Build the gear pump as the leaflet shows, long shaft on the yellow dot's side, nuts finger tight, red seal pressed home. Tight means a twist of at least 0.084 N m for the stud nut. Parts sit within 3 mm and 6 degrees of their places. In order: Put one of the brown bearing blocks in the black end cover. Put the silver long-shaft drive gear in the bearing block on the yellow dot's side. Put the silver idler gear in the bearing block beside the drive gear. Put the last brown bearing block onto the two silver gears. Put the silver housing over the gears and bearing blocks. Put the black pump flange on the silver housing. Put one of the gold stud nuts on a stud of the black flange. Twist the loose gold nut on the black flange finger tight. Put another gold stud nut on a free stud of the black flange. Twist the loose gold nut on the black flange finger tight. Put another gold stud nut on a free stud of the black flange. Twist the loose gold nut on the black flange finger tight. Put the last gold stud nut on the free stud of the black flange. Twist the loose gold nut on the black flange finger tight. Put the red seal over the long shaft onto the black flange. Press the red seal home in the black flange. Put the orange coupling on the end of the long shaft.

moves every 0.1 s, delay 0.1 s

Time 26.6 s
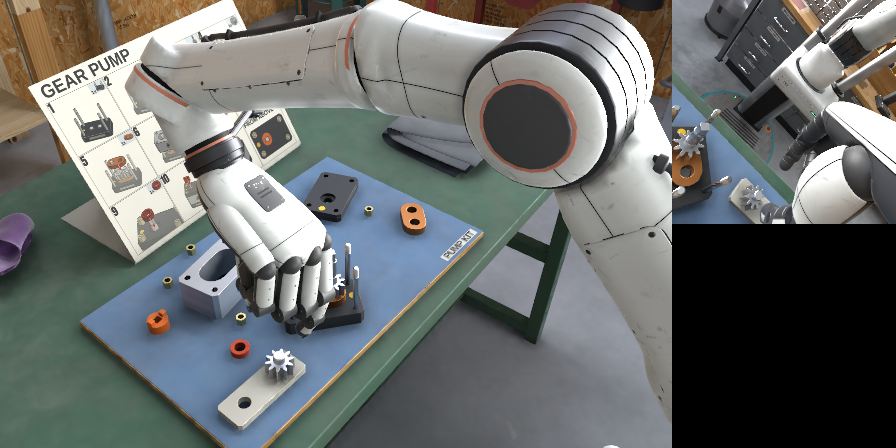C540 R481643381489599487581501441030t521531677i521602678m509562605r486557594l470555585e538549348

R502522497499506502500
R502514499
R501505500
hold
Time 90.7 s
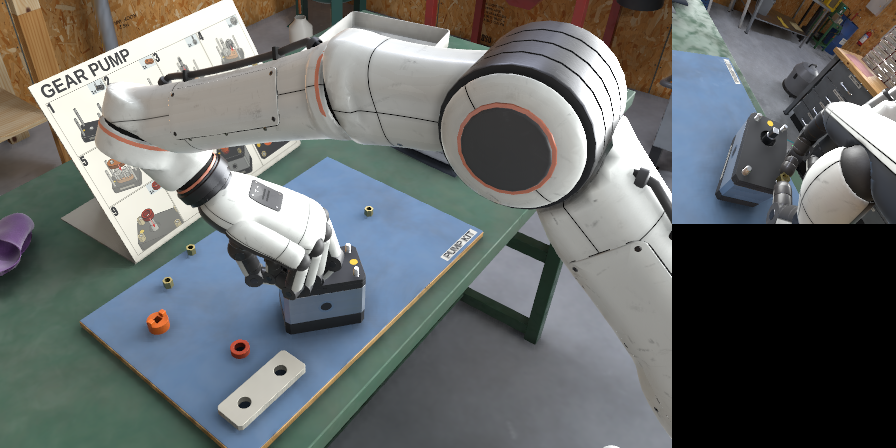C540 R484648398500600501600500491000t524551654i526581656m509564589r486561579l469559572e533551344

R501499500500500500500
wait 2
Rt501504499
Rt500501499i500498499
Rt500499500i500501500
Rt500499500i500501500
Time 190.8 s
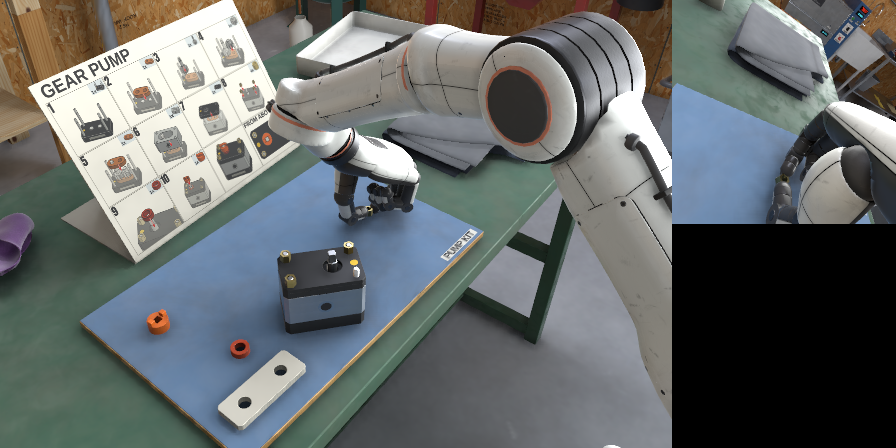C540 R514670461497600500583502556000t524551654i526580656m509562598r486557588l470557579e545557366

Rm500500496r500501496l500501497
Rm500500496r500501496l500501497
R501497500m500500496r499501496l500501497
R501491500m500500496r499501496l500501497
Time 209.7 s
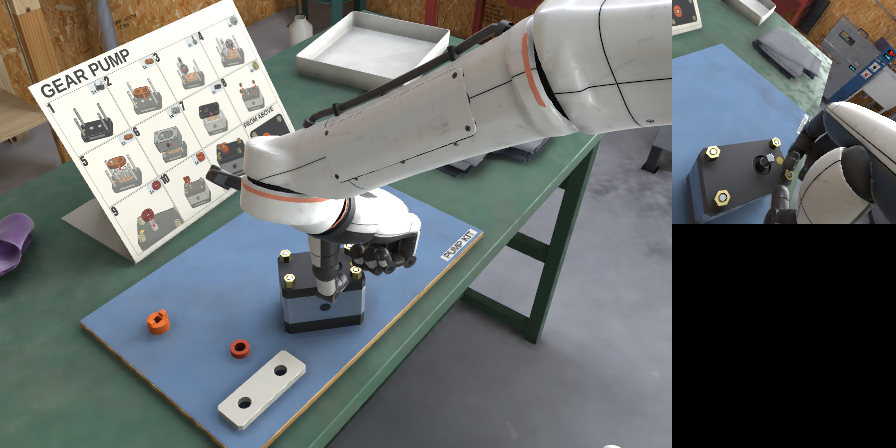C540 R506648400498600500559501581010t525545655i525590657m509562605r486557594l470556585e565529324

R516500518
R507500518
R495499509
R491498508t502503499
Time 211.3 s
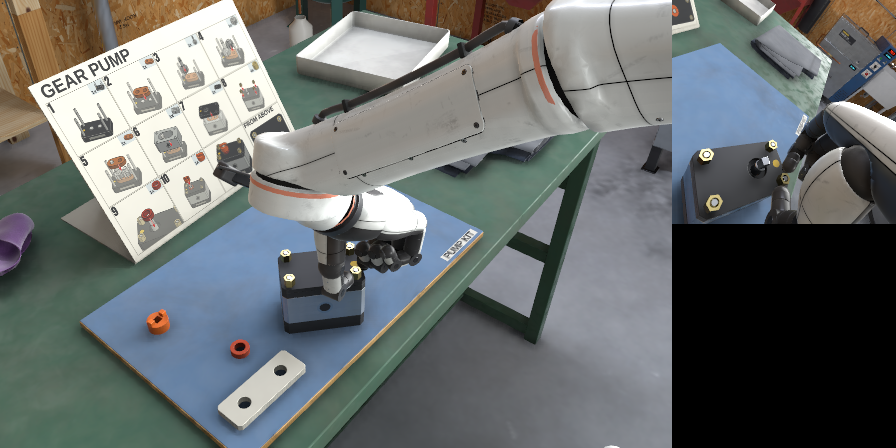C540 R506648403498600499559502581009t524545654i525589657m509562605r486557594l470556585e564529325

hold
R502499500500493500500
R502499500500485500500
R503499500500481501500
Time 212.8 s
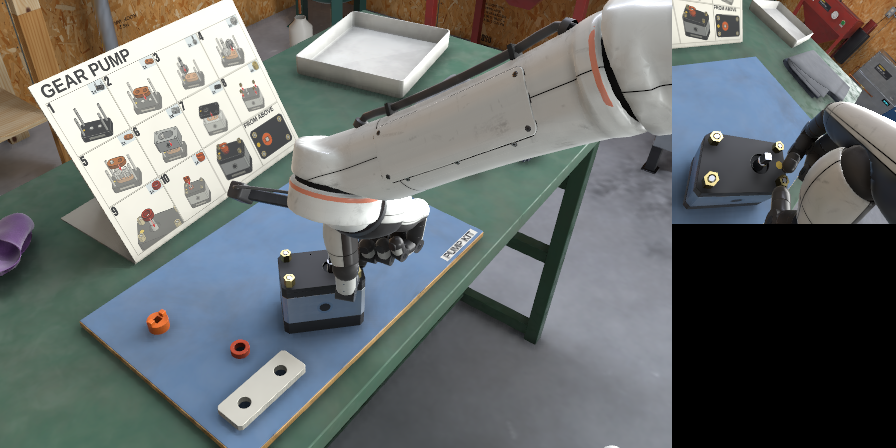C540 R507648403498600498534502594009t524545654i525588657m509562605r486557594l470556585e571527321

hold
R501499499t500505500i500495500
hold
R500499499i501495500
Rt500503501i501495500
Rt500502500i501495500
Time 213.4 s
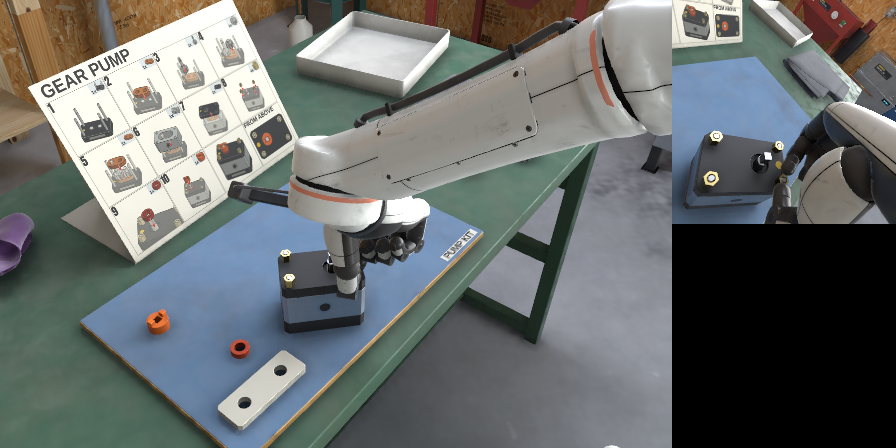C540 R507647403498600499534502594002t524549654i526583657m509562605r486557594l470556585e571527321

Rt500499500i500500499
R501500500t501505497i501494496m500500498r500500498l500500498
R500501500t502512494i502487493m500499495r500500496l500500496
R500501500t502517492i503483491r500500496l501500496
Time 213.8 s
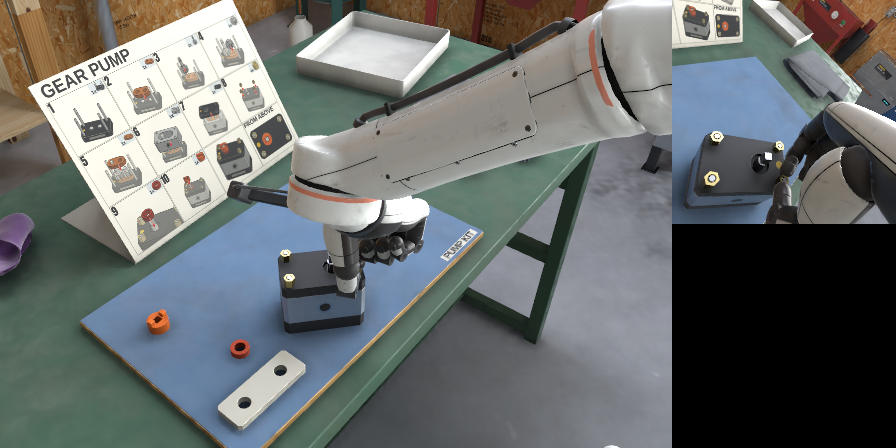C540 R507648403498600499535502594000t524551654i526580656m509562603r486557592l470556583e571527321

Rm500500495r500500496l501501496
Rt502517492i503483491m500500495r500500496l501501496
Rm500500496r500500496
Rm500500496r500501496l500501497
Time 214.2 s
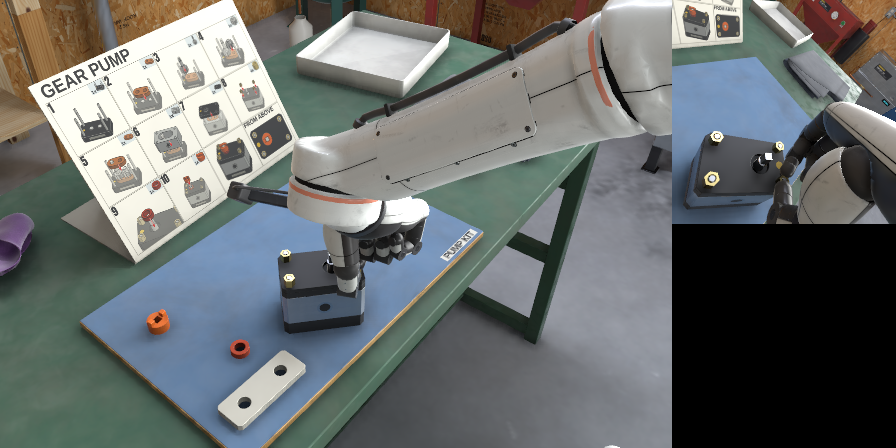C540 R507648403498600499534502594000t524552654i526580656m509561596r486557586l470557577e571527321

Rm500500496r500501496l500501497
Rm500500496r499501496l500501497
Rm500501496r499501497l500501497
hold
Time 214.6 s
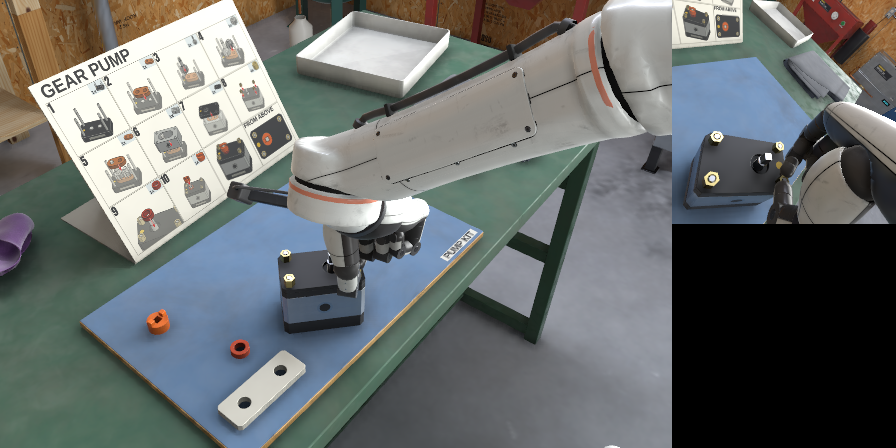C540 R507648403498600499534502594000t524552654i526580656m510562591r486558581l470558574e571527321

Rm500502498r500502498l500501499
hold
R500501499500504501500
R500501499500510501500r499502499
R500501499500513500500
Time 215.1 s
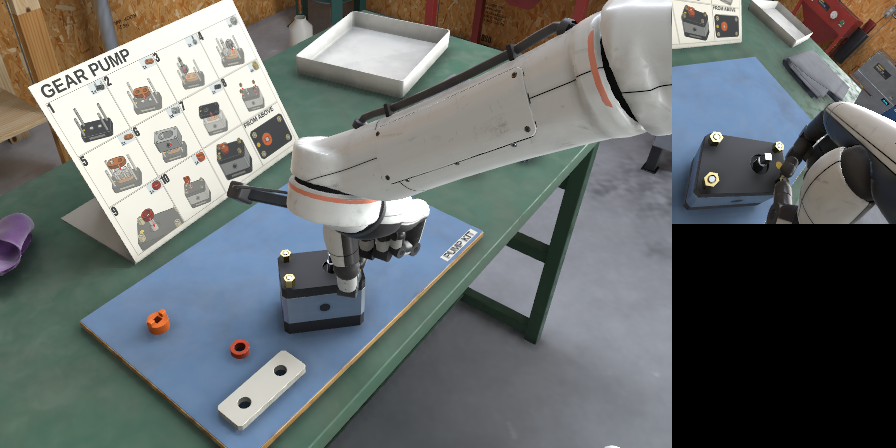C540 R507648403497600499538502592000t524552654i526580656m509564589r486560580l469559573e570527322

R500501499499514500500
R500501499499515500500
R500501499500515500500
R500501499500515500500
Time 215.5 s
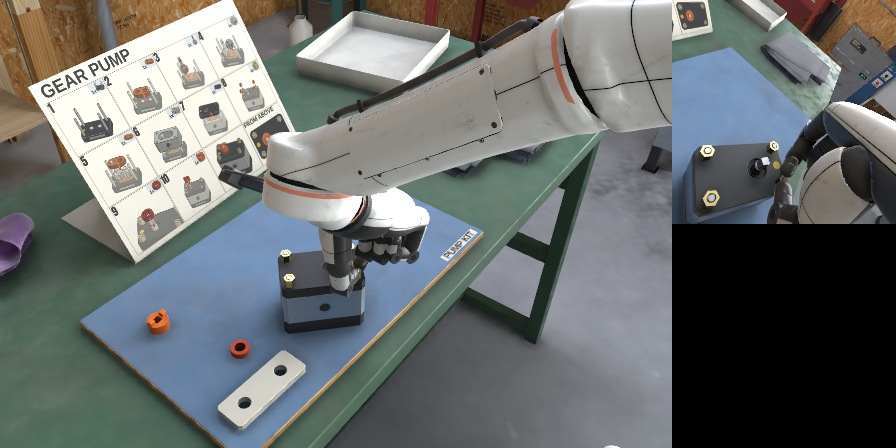C540 R507647403497600500557502582000t523552654i526580657m509564589r485561579l469560573e565529325

R500501499499515500500
R500501499499515500500
R500501499499515500500
R501501499499515500500
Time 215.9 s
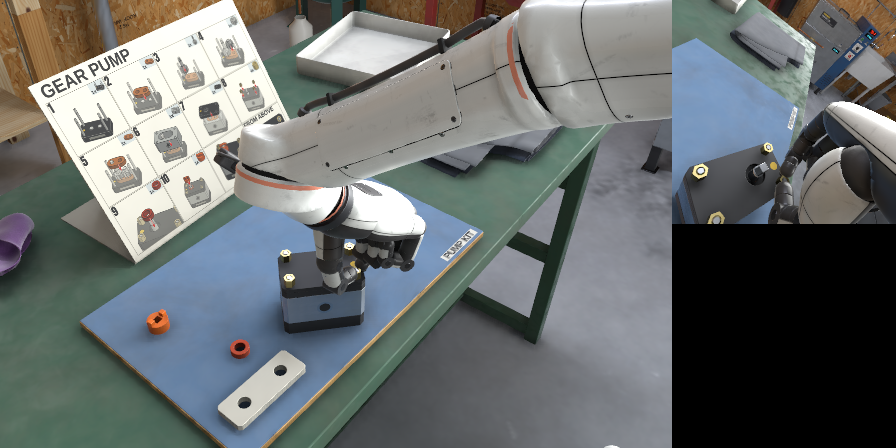C540 R506647403497600501574502568000t522552654i526581657m509564589r485561579l469560573e560531328

R501501499499515500500
R501501499500511500500t506517492
R501501499500506500500
hold
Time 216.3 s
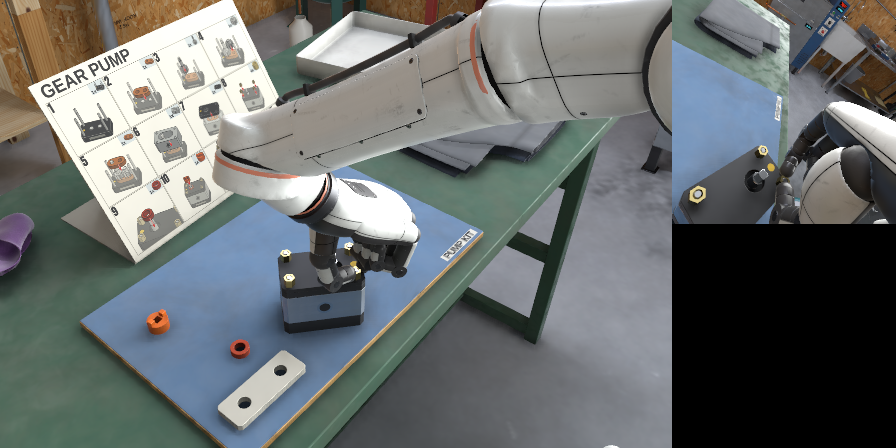C540 R506647403497600501585502553000t521552654i526581657m509564589r485561579l469560573e556533331

R501499500500500500500
hold
hold
hold
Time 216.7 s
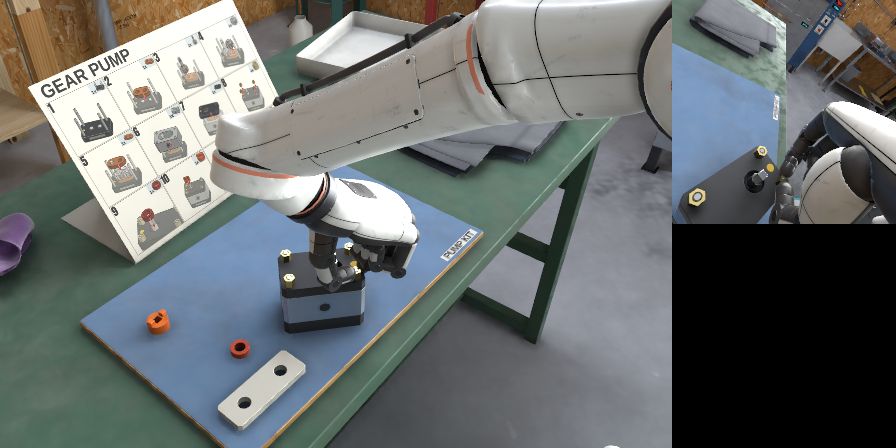C540 R506647403497600501585502553000t522552654i526580657m509564589r485561579l469560573e556533330

hold
R501501498500506500500
R502502497499512500500
R502503498499514500500
R502503498499514500500
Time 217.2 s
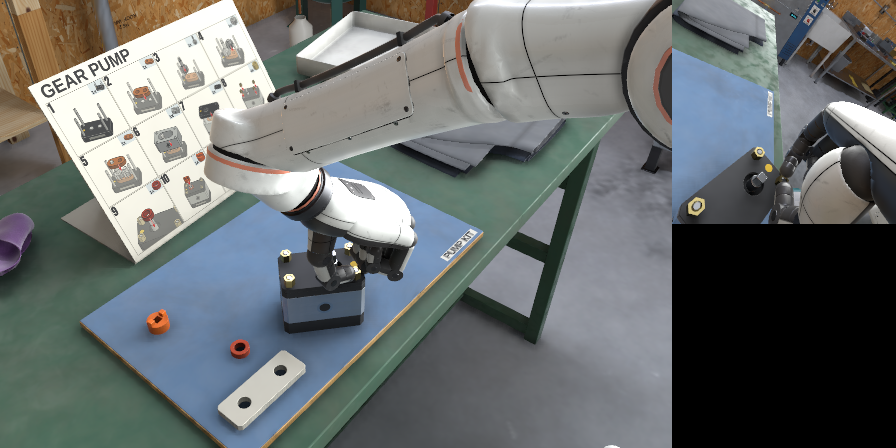C540 R506647402497600501591502542000t522551654i526580656m509564589r485561579l469560573e554534333

R502503498500509500500
hold
hold
R501502499499505500500
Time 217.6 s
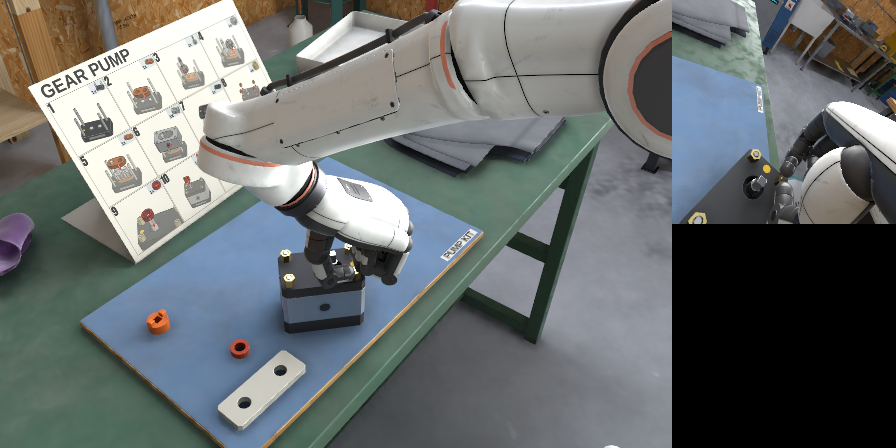C540 R506647402497600502594502535000t523552654i526580656m509564589r485561579l469560573e553535334

R501502500499510500500
R500502501500512500500
R500502501500512500500t506517491
R500502501499512500500
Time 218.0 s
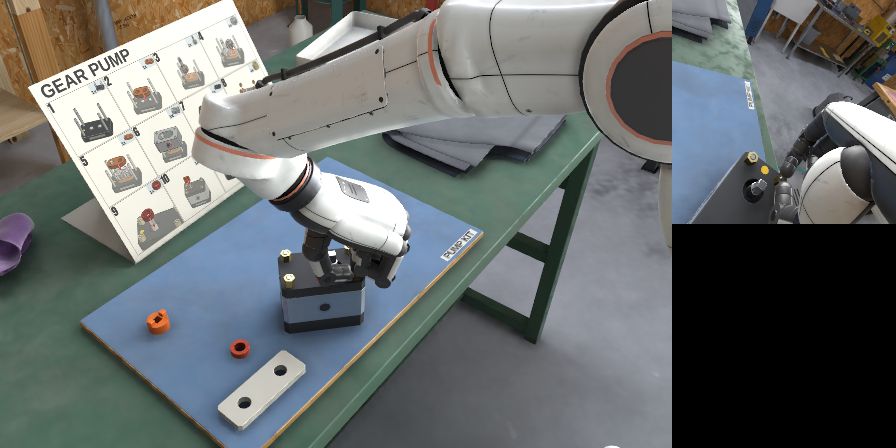C540 R506647402497600502598502519000t522552654i526579656m509564589r485561579l469560573e550537337

R500502501499512500500
R500501501500512500500
R500501501500511500500
R501501501499507500500
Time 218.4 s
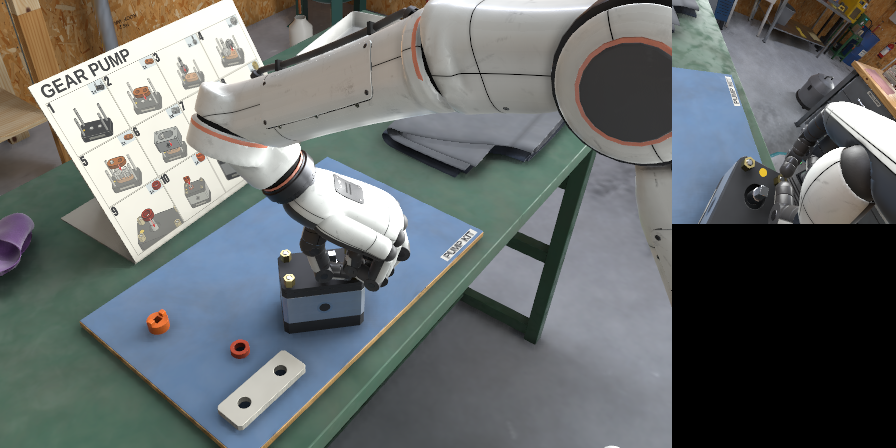C540 R506647402498600502600502500000t522552654i526579656m509564589r485561579l469560573e548539340

hold
hold
R501499500
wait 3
R501499500
Rt508517491i503485492
hold
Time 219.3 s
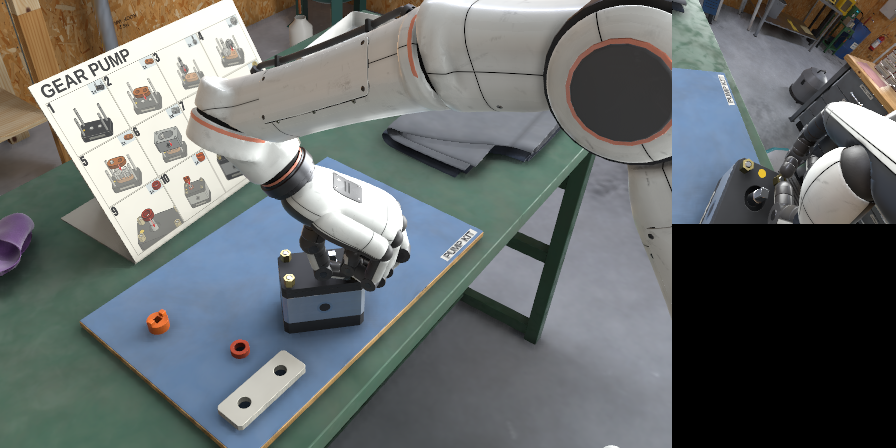C540 R506647401498600501600502499000t523552654i527579656m509564589r485561579l469560573e548539340

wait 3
R501500502t503510496i500491496
R501501503t500501500i500499500
R501502503t500499500i500501500
Rt501498500i501502500
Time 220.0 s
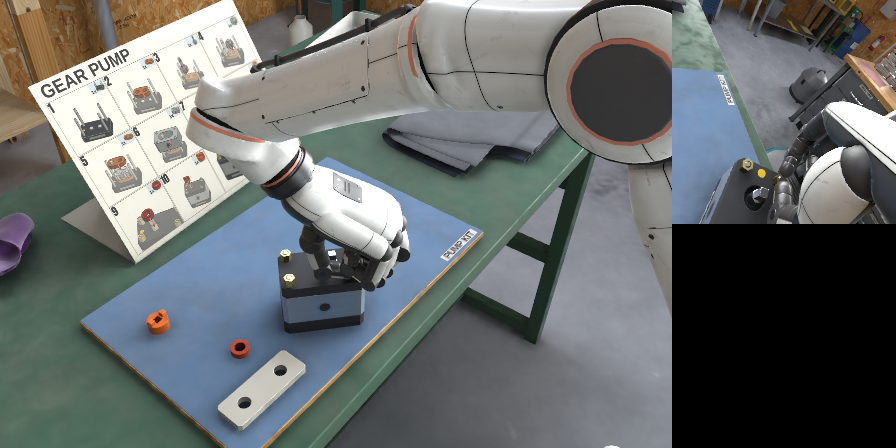C540 R506647402498600502600502499000t523551654i527580657m509564589r485561579l469560573e548539340

Rt501498500i500502500
Rt501498500i500502500
Rt501494501i499507500m500499505r500498503l500499502
Rt501494501i498506500m500498510r500497509l501497507
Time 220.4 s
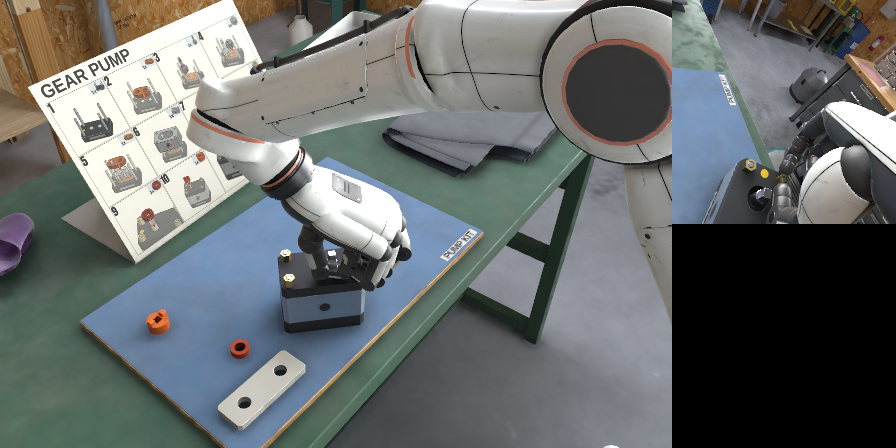C540 R506648402498600501600502499006t524547654i527585657m510563591r485560580l469559573e547540341

Rt500497500m500498511r500499507l500498505
Rm499500508r500499503l501497505
Rt500501500i499500500m499500506r500500503l501498504
Rr500501504l501498504
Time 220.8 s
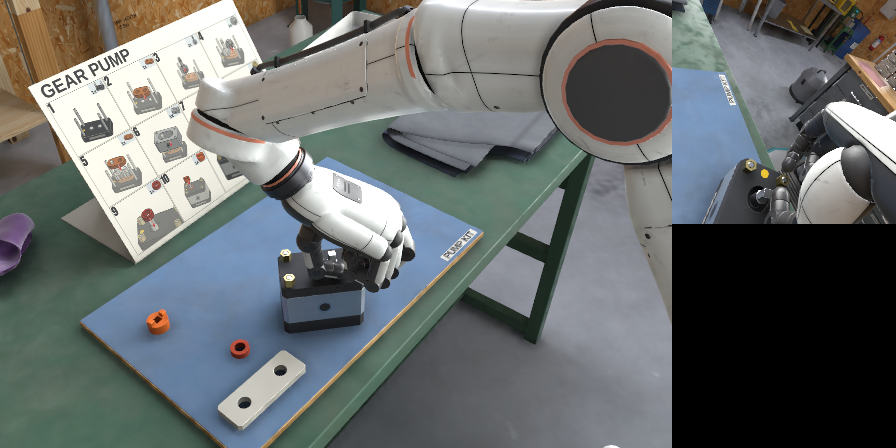C540 R506648402498600501600502499010t524544654i526588657m509562602r486558587l469555580e547540341

R501499500r500501504l501500503
Rr500500503
R501499500501497500500m500501501l500501502
R501499500501490500500r500499502
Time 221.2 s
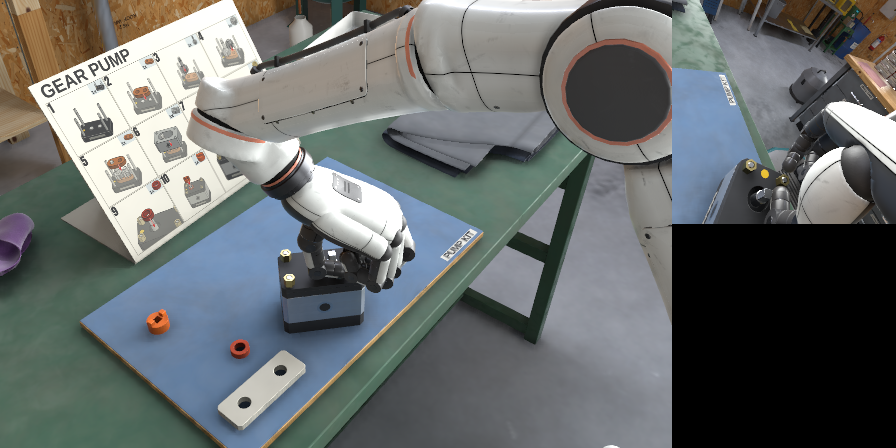C540 R506648402498600502600502500009t525544655i525589657m509561604r486558592l470555584e547539340

R501498499500484500500
R501498499500482500500r500499501l501500500
R502499499500483500500
R502499499500483500500
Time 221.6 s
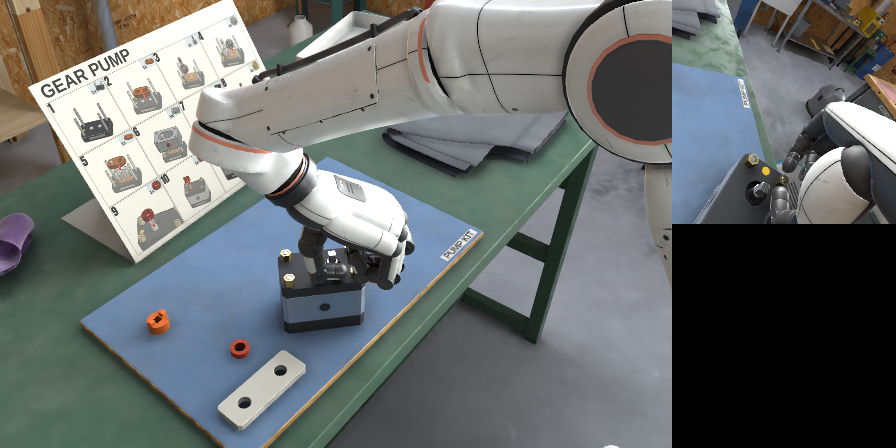C540 R506648402498600501597502523009t525544655i525589657m509562605r486557594l470555585e551536336

R501498500500483500500
R501499500501483500500
R502499500501483500500
R502499500500483500500
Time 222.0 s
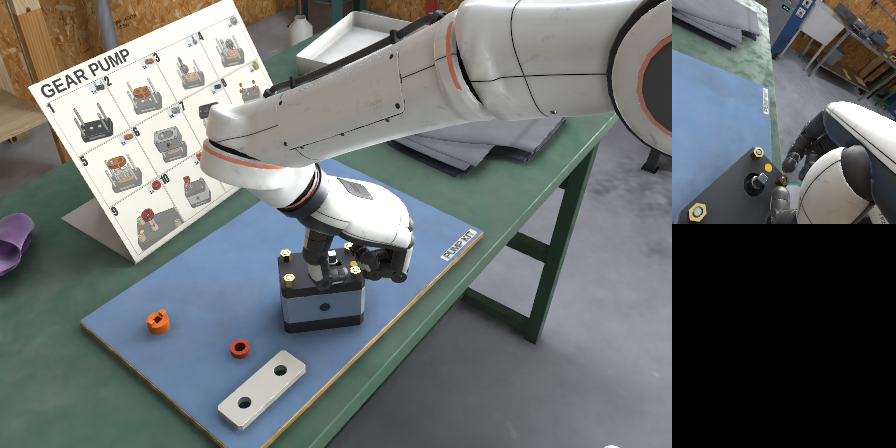C540 R506648402498600501586502550009t525544655i525589657m509562605r486557594l470555585e555533331

R502498499500484500500
R501499500500484501500
R501498500501483501500
R501499500501483500500
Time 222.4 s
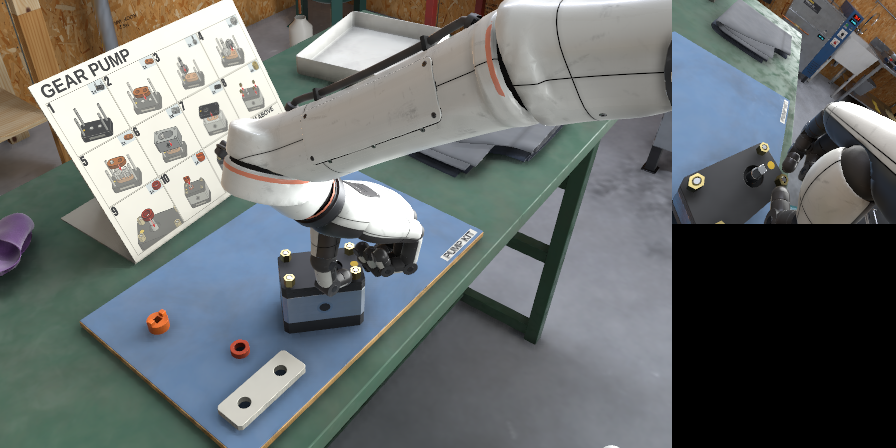C540 R507648402497600499573503568009t525544655i525589657m509562605r486557594l470555585e561530327

R501498499501483500500
R501499500500483500500
R502499500500486501500
hold
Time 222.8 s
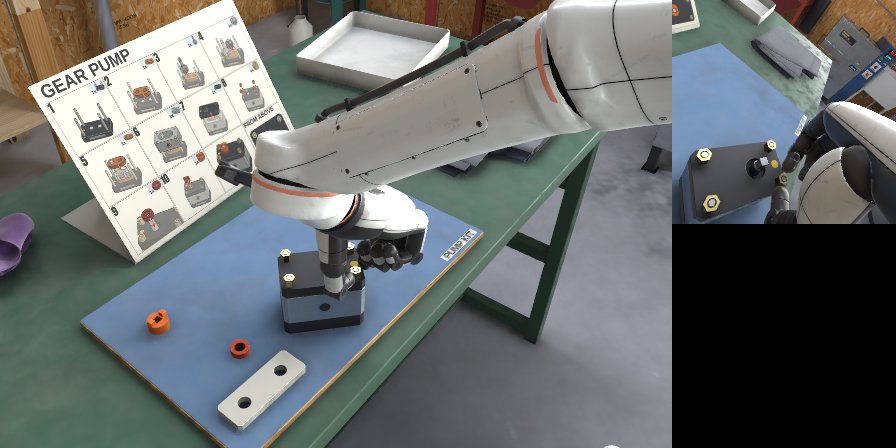C540 R507648402498600499551502586009t525544655i525589657m509562605r486557594l470555585e567528323

hold
hold
R500499501t500505500i501495500
hold
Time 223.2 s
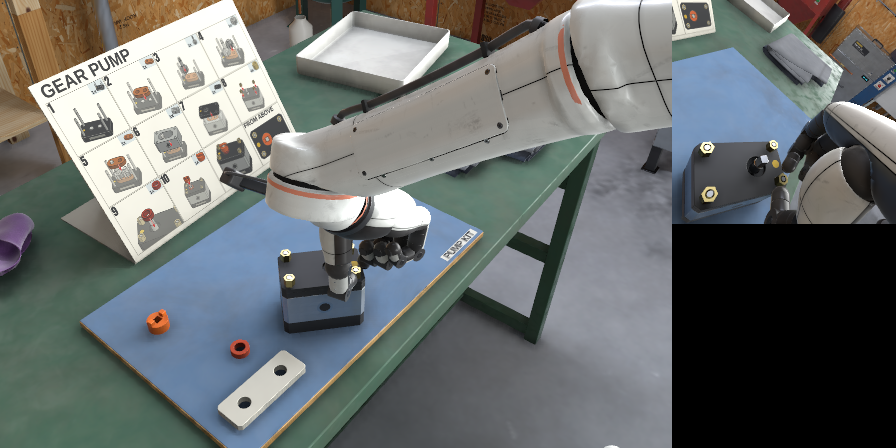C540 R507647403497600499551502586005t525547655i526586657m509562605r486557594l470555585e568528323

R500501501t500504500i501495500
Rt500503500i500495500
R500501500i500495500
Rt500498500i500495500
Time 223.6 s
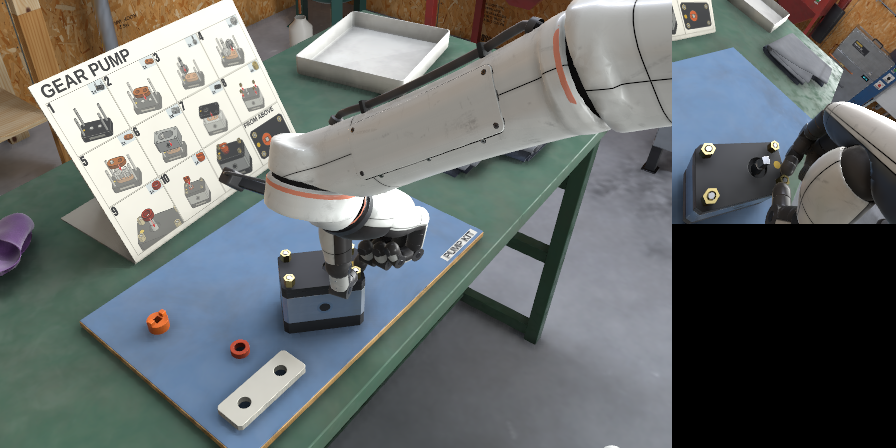C540 R507648403497600499551502586000t525550655i526581657m509562605r486557594l470555585e567528323

Rt500502498i500496498r500500499l500500499
Rt501511495i502489494m500500496r500500496l500501497
Rt502518492i503484490r500500496l501500496
Rt502518492i503483490m500500495r500500496l501501496
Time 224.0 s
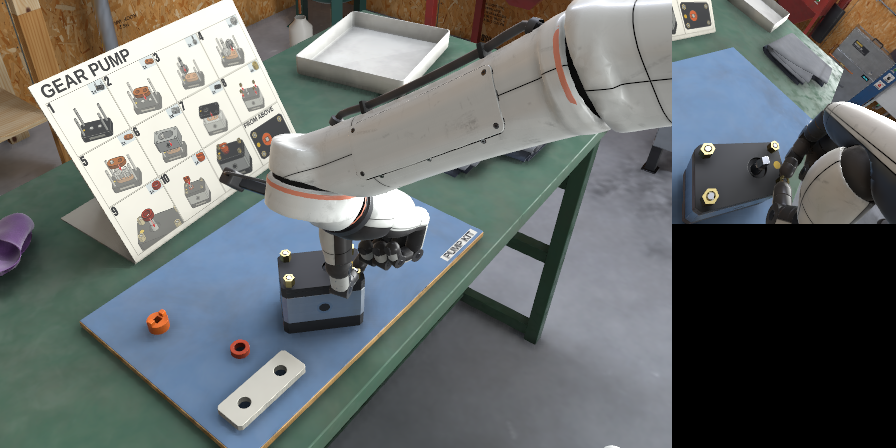C540 R507648403497600499551502586000t524551654i526579657m509562602r486557591l470556582e567528323

Ri504482489m500500495r500500496l501501496
Rt502518492r500501496l501501497
Rm500500496r500501496l500501497
Rm500500496r500501496l500501497
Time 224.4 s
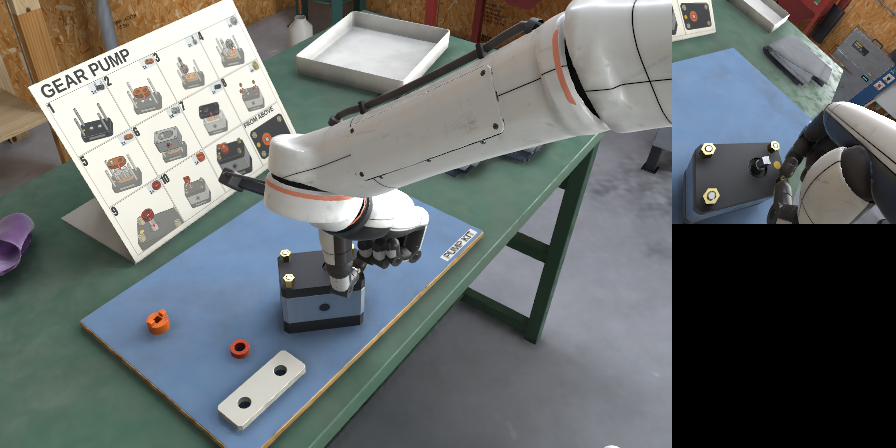C540 R507648403497600499551502586000t524552654i526580657m509562596r486558585l470558577e567528323

hold
R501500499500505500500m500500496r500501496l500501497
R501500499500510499500
R501500499500513499500m500501496r499502498l500501498
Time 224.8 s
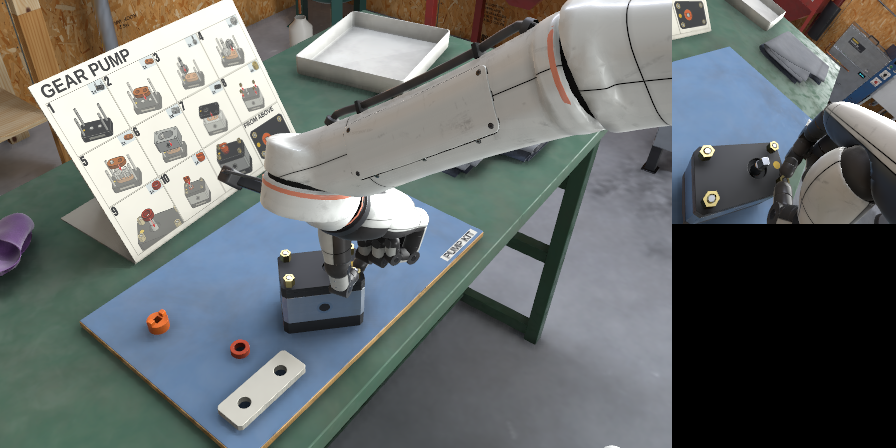C540 R507648403498600500557502582000t524552654i526580657m509562592r486558581l469559573e565529325

R501500499500513500500
R501500499499513501500t504517491m500501498r499502499
R501501499499513500500
R501501499500513500500
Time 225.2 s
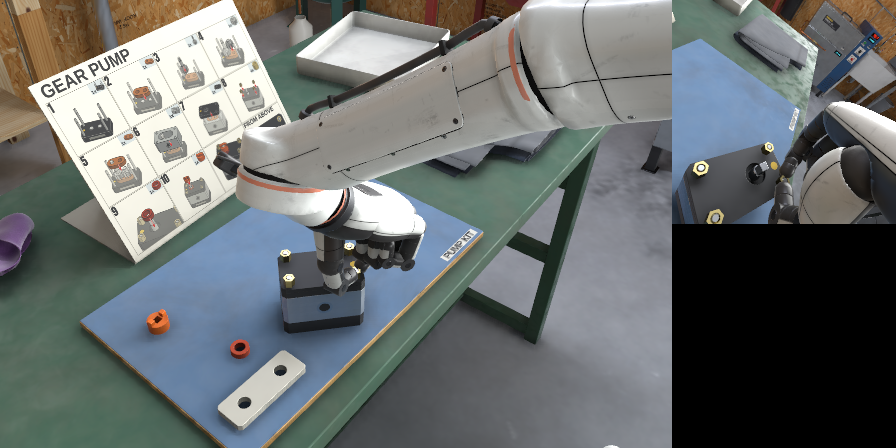C540 R507648403497600500572502570000t522551654i526580657m509564589r485560580l469559573e561530327

R501501499500512500500
hold
R501499500500496500500
hold
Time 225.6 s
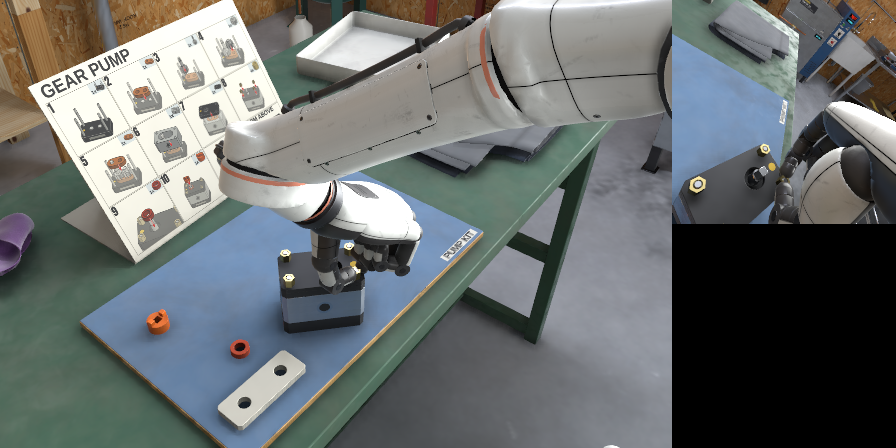C540 R507648403498600501576501564000t522551654i526580657m509564589r485560580l469559573e559531328

hold
hold
hold
R501499499499505501500
R501499498499510501500
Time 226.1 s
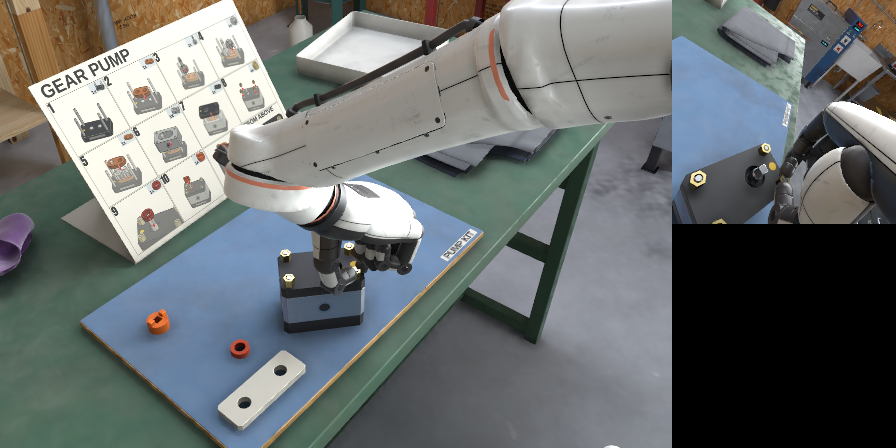C540 R507648403497600501577501564000t522551654i526580657m509564589r485560580l469559573e559531329

R501499498499512501500t506518492r500501499
R501500498499512501500
R501499499499512500500
R500500499499511500500
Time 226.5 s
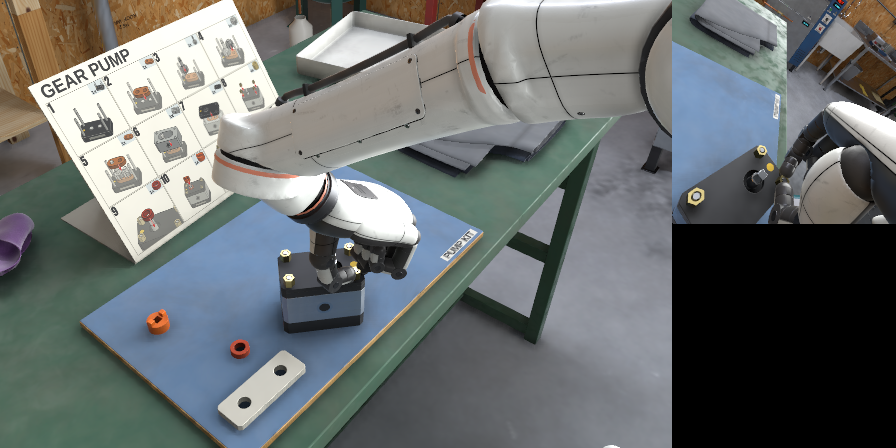C540 R506648402497600500587502550000t522551654i526580657m509564589r486561580l469559572e556533331

R500500499500507500500
hold
hold
Rt506514493i503486492
Rt502505498i501495498
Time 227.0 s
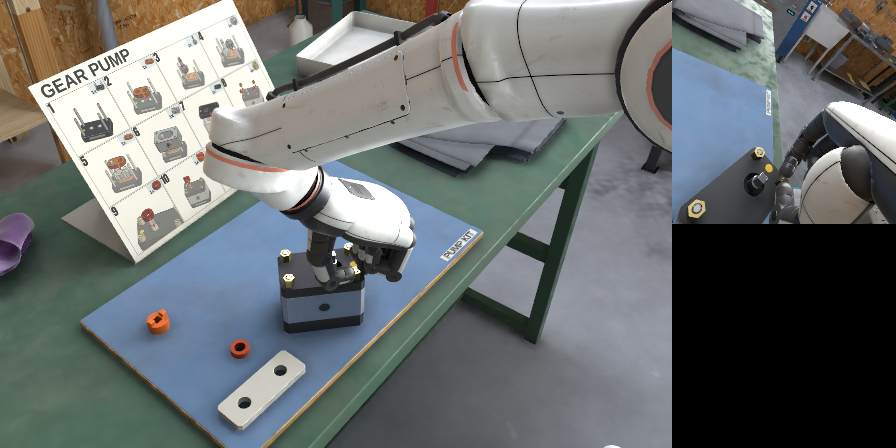C540 R506648402497600501590502544000t522551654i526580657m509564589r486561580l469559572e554534332

R501499499t499499500i499500500
Ri499501500
Rt500498500i499502500
Rt501497500i500502499
